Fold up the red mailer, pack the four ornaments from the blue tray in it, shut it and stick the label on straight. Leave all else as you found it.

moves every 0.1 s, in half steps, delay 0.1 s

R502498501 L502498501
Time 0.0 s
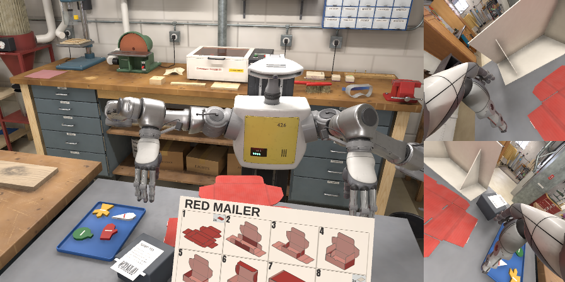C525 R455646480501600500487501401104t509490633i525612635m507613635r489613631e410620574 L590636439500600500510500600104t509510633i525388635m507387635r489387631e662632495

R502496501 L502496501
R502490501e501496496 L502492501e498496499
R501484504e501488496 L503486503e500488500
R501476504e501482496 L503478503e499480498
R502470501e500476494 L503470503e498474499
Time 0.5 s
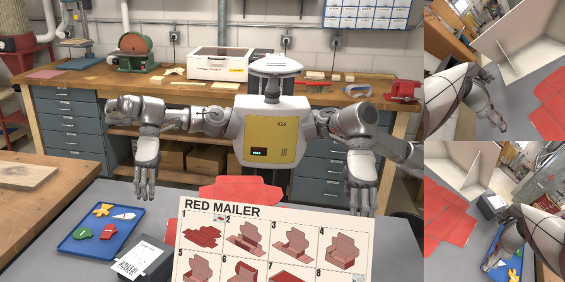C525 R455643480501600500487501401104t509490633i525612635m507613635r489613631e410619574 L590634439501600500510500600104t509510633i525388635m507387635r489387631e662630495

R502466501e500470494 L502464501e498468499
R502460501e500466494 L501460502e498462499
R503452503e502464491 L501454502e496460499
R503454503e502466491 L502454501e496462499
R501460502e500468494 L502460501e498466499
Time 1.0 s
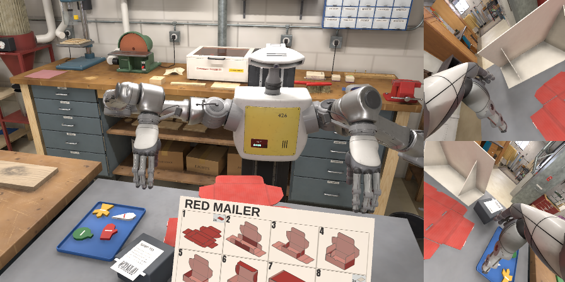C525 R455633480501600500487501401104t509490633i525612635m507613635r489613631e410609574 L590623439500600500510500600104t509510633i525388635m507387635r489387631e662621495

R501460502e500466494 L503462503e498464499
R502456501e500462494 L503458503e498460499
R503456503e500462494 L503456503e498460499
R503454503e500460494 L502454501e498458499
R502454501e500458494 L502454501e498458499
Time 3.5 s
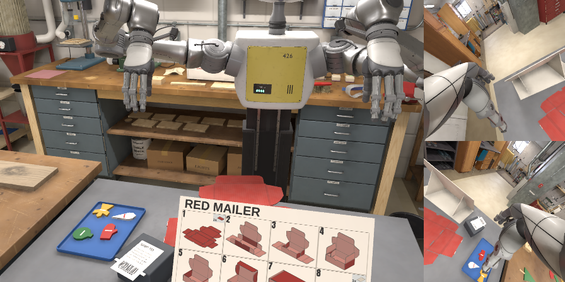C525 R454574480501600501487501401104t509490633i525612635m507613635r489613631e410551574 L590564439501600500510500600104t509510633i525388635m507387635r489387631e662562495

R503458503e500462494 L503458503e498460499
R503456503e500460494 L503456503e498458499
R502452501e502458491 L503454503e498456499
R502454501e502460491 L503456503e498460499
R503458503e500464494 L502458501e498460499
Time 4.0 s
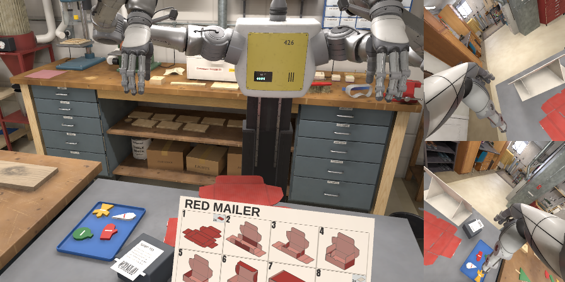C525 R454563480501600500487501401104t509490633i525612635m507613635r489613631e410539574 L590553439501600500510500600104t509510633i525388635m507387635r489387631e662550495

R503460503e500464494 L502460501e498462499
R503464503e500464494 L503464503e500466500
R503470503e501468496 L503472503e500470500
R503478503e500478494 L503478503e500478500
R502484501e500492492 L503484503
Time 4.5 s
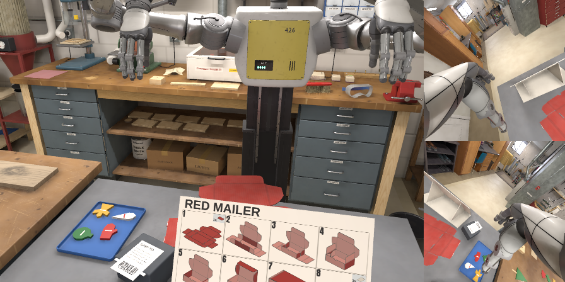C525 R455553480501600501487501401104t509490633i525612635m507613635r489613631e410528574 L590543439501600500510500600104t509510633i525388635m507387635r489387631e662540495

Re500496494
hold
hold
hold
hold
B494504495
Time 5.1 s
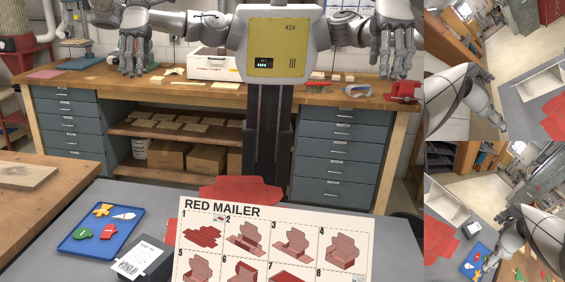C525 R454552479501600501487501401104t509490633i525612635m507613635r489613631e410526574 L590542439501600500510500600104t509510633i525388635m507387635r489387631e662538495

R503496503 B484513485
B473523475
B465530469
B462531467
B467528471
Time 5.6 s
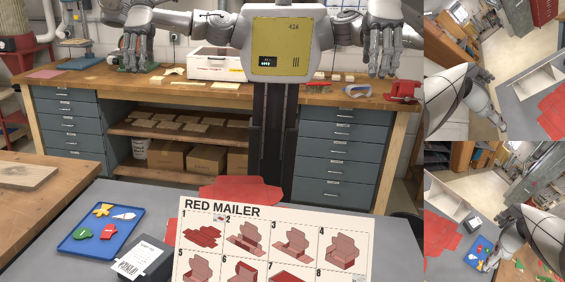C525 R455552496501600501481501402104t509490633i525612635m507613635r489613631e418526595 L588542446501600500517500599104t509510633i525388635m507387635r489387631e665538499

B477520479
B489509489
hold
hold
hold
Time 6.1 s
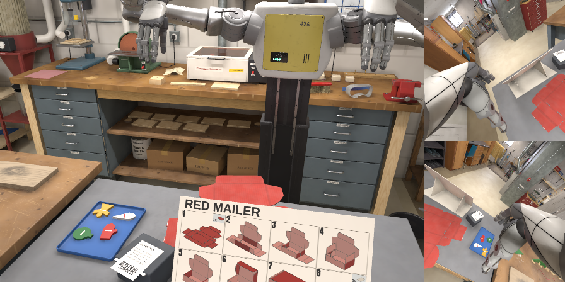C525 R459552513501600500474501403104t509490633i525612635m507613635r489613631e427527612 L588542455500600500523500597104t509510633i525388635m507387635r489387631e666538502

hold
hold
hold
hold
hold
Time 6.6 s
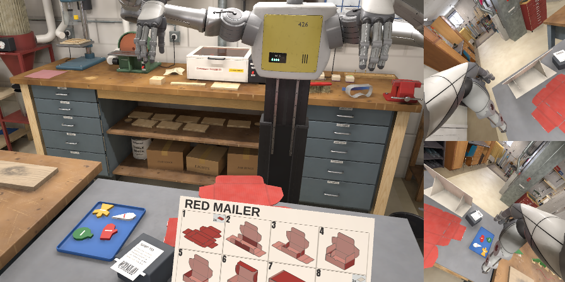C525 R459551514501600500474500403104t509490633i525612635m507613635r489613631e427526613 L588542456500600499523501597104t509510633i525388635m507387635r489387631e667538502

hold
hold
R508496508499500498500
R520500505500500492500
R531508498501502483500
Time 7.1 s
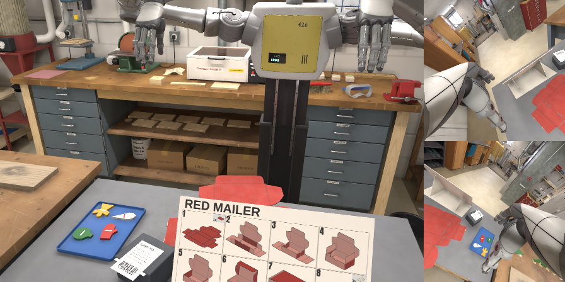C525 R459552513502600500474501403104t509490633i525612635m507613635r489613631e427526613 L587542455501600500523500597104t509510633i525388635m507387635r489387631e667538502

R543516492503504474500e499512482
R558518492504506463500
R571516493505510453500
R584514495509512442500e498528480
R592508495515516434500e500524477
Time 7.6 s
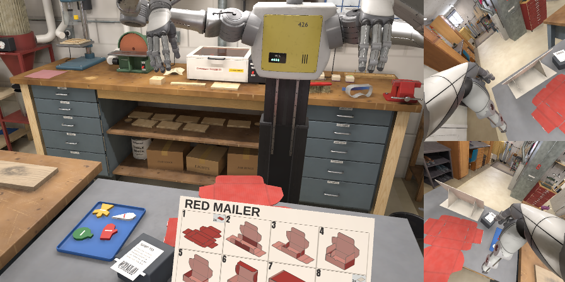C525 R473556511531595503471512405104t509490633i525612635m507613635r489613631e426530609 L587542455501600500523500597104t509510633i525388635m507387635r489387631e667538502

R595500492521522426500e500534471
R596492488528526415500e500542471
R593482482537532409500e502548468
R580474474547538402500e503550468 Le498500501
R564468463558540396500e503550468
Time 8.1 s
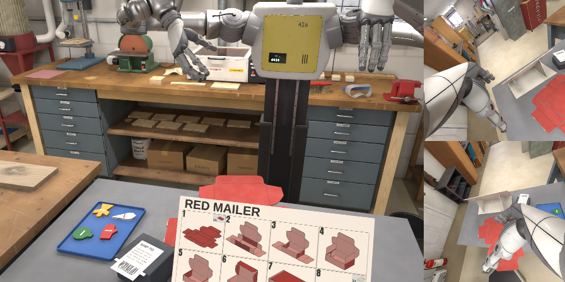C525 R501554508587549506475554420104t509490633i525612635m506613635r489613631e426539603 L587542455500600500523500597104t509510633i525388635m507387635r489387631e667538502

R545470452570544393500e507558467
R526478437582546392500e510564468
R506496426592542391500e512566470
R493518415599540393500e516564467
R488542406604536396500e520562461
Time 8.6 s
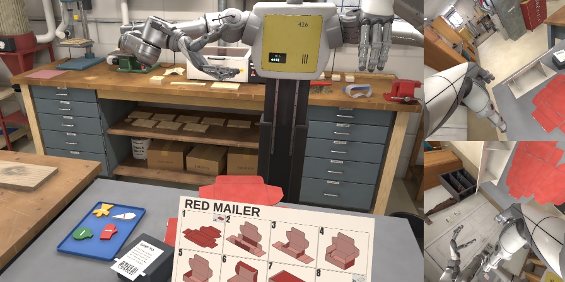C525 R512544492587462468533592478104t509490633i525612635m506613635r489613631e428553596 L587542455500600499523500597104t509510633i525388635m507387635r489387631e667538502

R495568406605530400500e525562456
R508594410605524408500e528556453
R525614418605520415500e533550447
R542626428603518423500e538544442
R556638441604518434500e540534437
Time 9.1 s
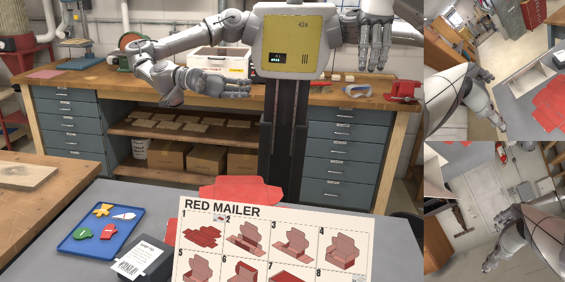C525 R510564463532472410594523527104t509490633i525612635m506613635r489613631e435568584 L587542455501600499523500597104t509510633i525388635m507387635r489387631e667538502

R564648455606518441500e542526436
R567650471609520451500e543518438
R561650487613524460500
R550640507614526470500e542502443
R536618525610526478500e535490449
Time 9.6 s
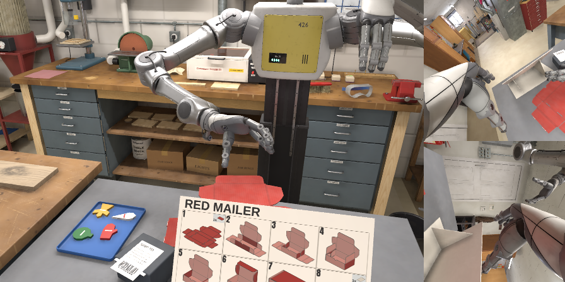C525 R525608451520553418590456494104t509490633i525612635m506613635r489613631e446575568 L587542455500600500523500597104t509510633i525388635m507387635r489387631e667538502

R526588541600524487500e531486454
R518562549590522494500e527486461
R513538553580518496500e525484464
R509520554572516498500e522484469
R507508554565512501500e521486471
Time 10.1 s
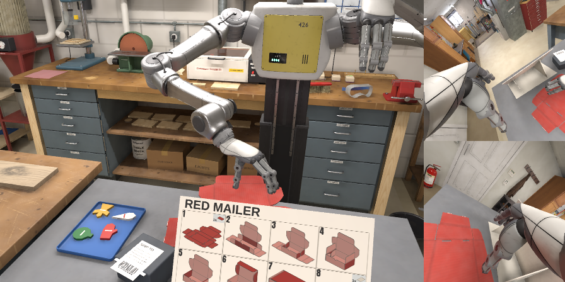C525 R531634464520597486576476440104t509490633i525612635m506613635r489613631e453573558 L588542455500600500523500597104t509510633i525388635m507387635r489387631e667538502

R506498552557510503500e518486476
R508490550551508502500e519492478
R506486544542504503500e517494481
R504486538536502502500e516494483
R505484532530502502500e515496486
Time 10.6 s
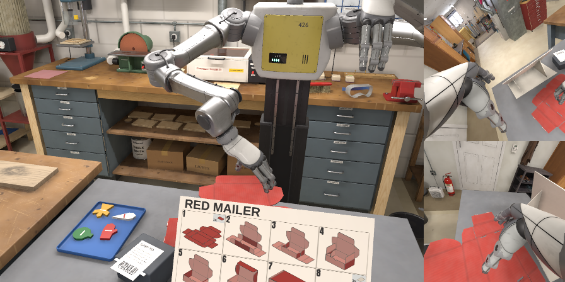C525 R533635480519592535570512430104t509490633i525612635m506613635r489613631e457570553 L588542455500600500523500597104t509510633i525388635m507387635r489387631e667538502

R503484526521502500500
R501488518515500500500
R501494510509500502500
hold
R501498502
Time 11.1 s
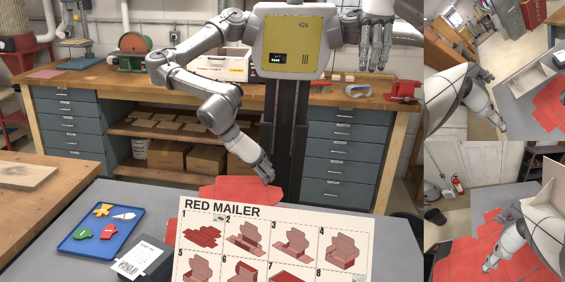C525 R534632487519584551569526432104t509490633i525612635m506613635r489613631e458568551 L588542455500600500523500597104t509510633i525388635m507387635r489387631e667538502

hold
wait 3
R501498504
R502498506
hold
hold
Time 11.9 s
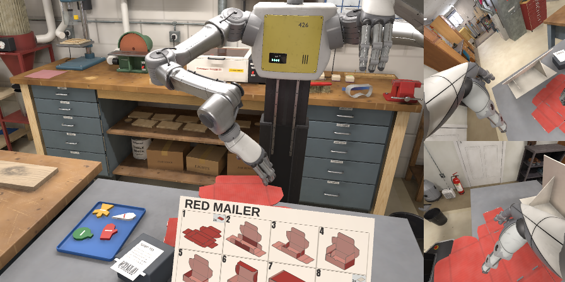C525 R534632487519584552569526432104t509490633i525612635m506613635r489613631e458568551 L588542455500600500523500597104t509510633i525388635m507387635r489387631e667538502

hold
R502504506t500501500i500499500r500497500 L482528534501500504500t500499500r500502500e514500504
R502510508t500507502i500496501m500498500r500494500 L466558564504498507500t500493502i500504501m500502500r500505500e525492509
R503512510t500502500i500499500r500499500 L465568574505498509500t500498500i500501500m500501500r500501500e514508506
R504512507t501503500i500497500m500496500r500498500 L464566572505498511500t501497500i500503500m500504500r500503500
R504512505t501503500i500495500m500495500r500496500 L467568567507498510500t500498500i500504500m500505500r500504500
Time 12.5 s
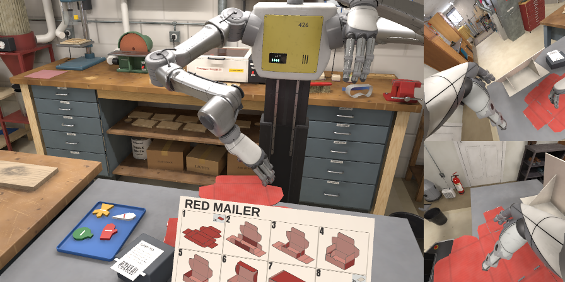C525 R534634488519584552569526432100t509494634i525610636m506611635r489609631e458570552 L582552465496600501522500598100t509506634i525390636m506389635r489390631e671538503

R504512505t501504500i500495500m500495500r500495500 L468568565507498509500t501496500i500506500m500505500r500505500
R504512507t501504500i500495500m500495500r500495500 L467566569507500509500i500504500m500505500r500504500
R505512509t501503500i500495500m500495500r500495500 L467562574507500509500t500493501i500503501m500502500r500505500
R505514509t501504500i500495500m500495500r500495500 L466562570507498509500t500501500i500501500m500501500r500501500
R504514507t501504500i500495500m500495500r500495500 L464560566505498509500t500498500i500504500m500504500r500503500
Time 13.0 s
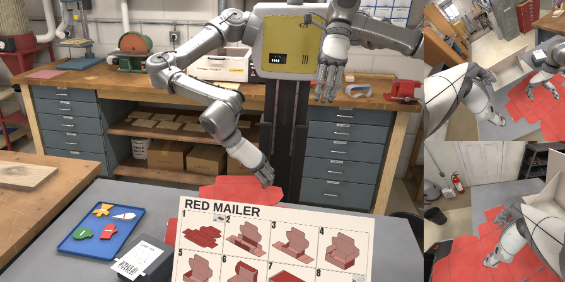C525 R535637489519584552569526432088t510499634i525602636m506604635r489603631e458572552 L573569482488599506521497598089t510501634i525396636m506395635r489396631e668551502

R504514505t501504500i500496500m500495500r500496500 L465564568505500511500t500499499i500502499m500505500r500504500
R502512506t501504500i500496500m500495500r500495500 L467568569507500510500i500503499m500505500r500505500
R504512507t501504500i500496500m500495500r500496500 L468568571507498509500t501497500i500504500m500505500r500504500
R504512507t501504500i500496500m500495500r500495500 L468564571505498509500t501495500i500505500m500505500r500504500
R504510507t501504500i500496500m500495500r500496500 L468564571505500509500i500504500m500504500r500503500e451618532
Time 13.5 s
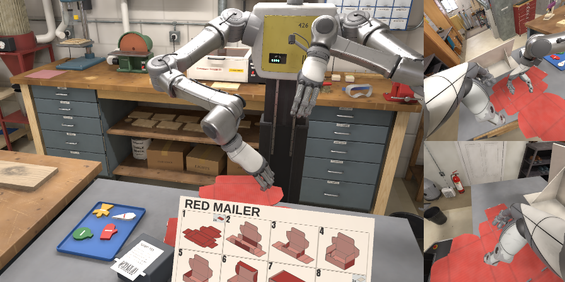C525 R536642491519584552569526432073t511506634i525594635m506595635r489595631e459574553 L562589502478597511519494598080t511498634i525402635m506402635r489402631e660568503

R504510507t501504500i500496500m500495500r500496500 L468564571507500509500t501496500i500504500m500504500r500504500e426682569
R506512507t501504500i500496500m500495500r500496500 L468564571507498509500t501496500i500503500m500504500e426674585
R506512507t501504500i500496500m500496500r500496500 L466566570504498507500t500493500i500505500m500502500r500505500e451614570
R506512507t501505500i500495500m500496500r500496500 L448566560505500509500t500499500i500501500r500501500e464566550
R508514506t501504500i500495500m500496500r500496500 L431566544505500509500t500498500i500503500m500504500r500503500e462546535
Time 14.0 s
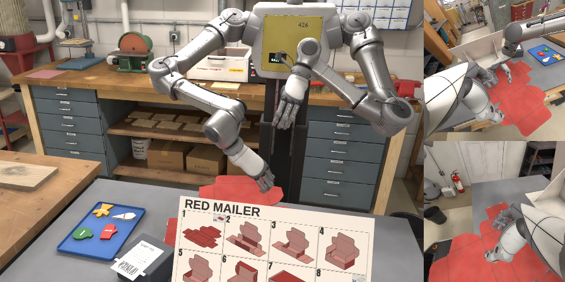C525 R537645492519584552569526432061t512512634i525588635m506588635r489589631e460576553 L554605519470594515519490598067t512491634i525408635m506408635r489407631e644604518

R506514507t501504500i500496500m500495500r500495500 L424562534507502510500t501496500i500505500m500505500r500505500e465536531
R504514505t501504500i500496500m500495500r500495500 L423556530507502510500m500505500e464530529
R505512505t501504500i500496500m500496500r500495500 L425554527507502510500t501496500i500505500m500505500r500505500e464528529
R506510507t501504500i500495500m500496500r500496500 L425554527508502512500t501496500i500505500m500505500r500505500e467528530
R507510509t501504500i500496500m500496500r500496500 L426556525508502512500t501496500i500505500m500505500r500505500e471526531
